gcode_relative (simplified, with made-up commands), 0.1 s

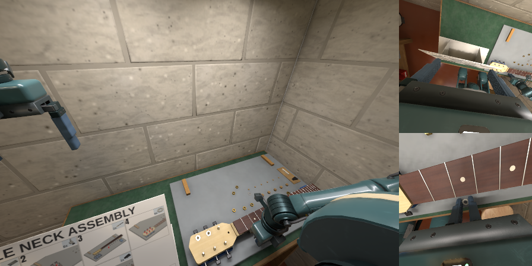R 215 -315 27, 0 2 -100, 0 -100 -2, 14. L 414 184 448, 0 0 -100, 0 -100 0, 110. Base. Head -22 32. Camera 112 -33 610, 79 -32 -53, -37 -93 0

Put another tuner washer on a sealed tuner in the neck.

T1 G91 G1 X-0.5 Y-0.4 Z0.0 A0.0 B0.0 C0.0 S12.2
